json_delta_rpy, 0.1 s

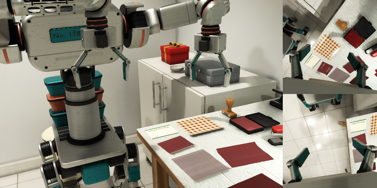R 495 15 972, 0 0 -100, 0 100 0, 144. L 495 415 913, 0 0 -100, 89 45 0, 128. Camera 1374 -175 1254, -88 32 -34, 36 93 -5

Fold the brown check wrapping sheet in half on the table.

{"left": {"position": {"x": 3.2, "y": -8.8, "z": -8.4}, "rotation": {"roll": 0.0, "pitch": -0.1, "yaw": -4.3}}}
